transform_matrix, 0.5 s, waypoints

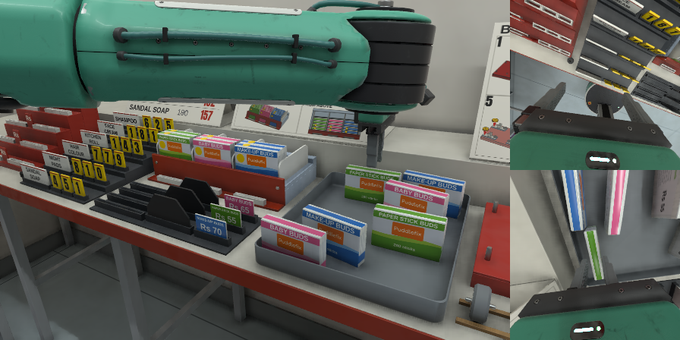R 614 -606 927, 1 0 -100, -97 23 -1, 27. L 558 248 1102, 0 0 -100, 0 -100 0, 110. Base. Camera -194 -627 1226, 87 32 -38, 33 -94 -5
right matrix: -0.228 -0.974 0.007 0.614 -0.974 0.228 0.003 -0.606 -0.004 -0.007 -1.000 0.927; gripper: 0.027
left matrix: 1.000 0.000 -0.002 0.558 0.000 -1.000 0.001 0.248 -0.002 -0.001 -1.000 1.102; gripper: 0.110
base: 0.000 0.000 0.000

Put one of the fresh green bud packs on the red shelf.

right matrix: -0.228 -0.974 0.008 0.613 -0.974 0.228 0.001 -0.605 -0.003 -0.008 -1.000 0.922
left matrix: 1.000 0.000 -0.002 0.557 0.000 -1.000 0.000 0.248 -0.002 0.000 -1.000 1.102
